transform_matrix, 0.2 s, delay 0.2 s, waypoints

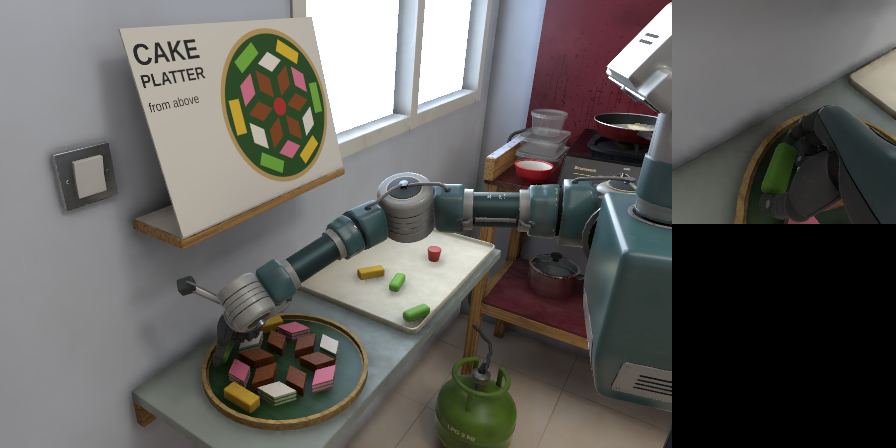R 709 -2 38, 35 9 -93, 24 -97 0, 38, tips 15 10 124, 15 83 125, 6 44 73, -10 40 65, -21 40 59. Base. Camera 238 673 666, 31 -85 -42, -94 -34 1
matrix: 0.905 0.245 0.347 0.709 0.229 -0.970 0.087 -0.002 0.358 0.001 -0.934 0.038; gripper: 0.038; thumb: 0.015 0.010 0.124; index: 0.015 0.083 0.125; middle: 0.006 0.044 0.073; ring: -0.010 0.040 0.065; little: -0.021 0.040 0.059
base: 0.000 0.000 0.000

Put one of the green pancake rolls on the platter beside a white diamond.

matrix: 0.904 0.250 0.348 0.709 0.234 -0.968 0.088 -0.003 0.359 0.002 -0.933 0.026; gripper: 0.037; thumb: 0.015 0.011 0.124; index: 0.015 0.081 0.125; little: -0.021 0.040 0.058
